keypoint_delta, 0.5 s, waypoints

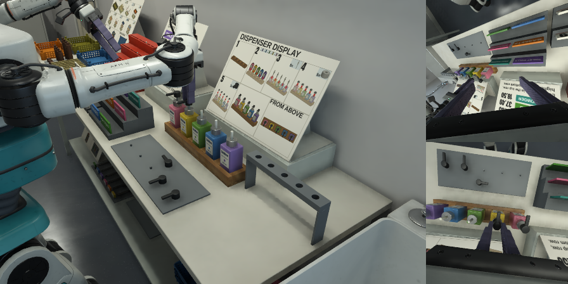R -83 455 1052, 0 100 0, -53 0 85, 23. L -356 355 1237, 59 77 -22, -32 48 81, 128. Base. Camera 1445, 0 51 86, 100 0 0

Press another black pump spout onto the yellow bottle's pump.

R499500499509500489493499514 L500500501
